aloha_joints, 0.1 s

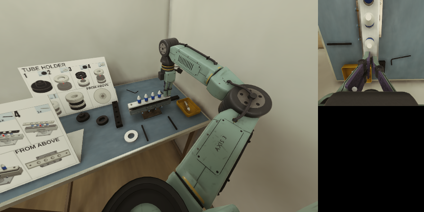R joints 69 107 -80 87 107 -100 -75, 722 -211 119, 0 0 -100, 99 10 0, 4. Torso joints 619. Base. Head -16 43. Camera 236 -23 494, 70 -20 -68, -28 -96 0
[1.202, 1.871, -1.396, 1.521, 1.863, -1.752, -1.302, 0.04, 0.619, 0.000, 0.000, 0.000, -0.281, 0.749]

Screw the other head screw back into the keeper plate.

[1.206, 1.907, -1.438, 1.516, 1.900, -1.716, -0.823, 0.00, 0.620, 0.000, 0.000, 0.000, -0.281, 0.749]
